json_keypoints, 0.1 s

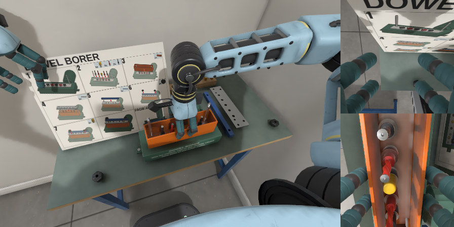R 364 -129 903, 0 0 -100, 100 -1 0, 57, tips 19 -37 130, 19 36 131, -19 36 131, -19 -37 131. L 509 240 1054, 0 0 -100, 0 -100 0, 45, tips 19 30 131, 19 -30 131, -19 -30 131, -19 30 131. Base. Head -17 52. Camera 125 -22 1295, 59 -18 -79, -29 -96 0
{"right": {"points": [364.0, -129.6, 1023.5, 325.4, -129.0, 903.5, 402.3, -130.0, 903.4], "thumb": [18.6, -37.0, 130.4], "index": [18.6, 36.0, 130.7], "middle": [-18.6, 36.2, 130.8], "ring": [-18.6, -36.7, 130.9]}, "left": {"points": [509.7, 239.7, 1174.4, 509.5, 207.3, 1054.4, 509.5, 272.1, 1054.4], "thumb": [18.6, 30.5, 131.1], "index": [18.6, -30.5, 131.3], "middle": [-18.6, -30.5, 131.3], "ring": [-18.6, 30.2, 131.1]}, "base": [0.0, 0.0, 0.000], "head": [-0.295, 0.907]}

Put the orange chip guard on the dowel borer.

{"right": {"points": [364.0, -129.6, 1023.3, 319.3, -128.9, 903.4, 408.5, -130.1, 903.3], "thumb": [18.6, -42.0, 130.4], "index": [18.6, 42.9, 130.7], "middle": [-18.6, 43.0, 130.8], "ring": [-18.6, -42.7, 130.9]}, "left": {"points": [509.5, 239.8, 1174.5, 509.4, 207.5, 1054.5, 509.4, 272.1, 1054.5], "thumb": [18.6, 30.4, 130.3], "index": [18.6, -30.8, 131.4], "middle": [-18.6, -30.8, 131.4], "ring": [-18.6, 30.9, 131.4]}, "head": [-0.293, 0.907]}
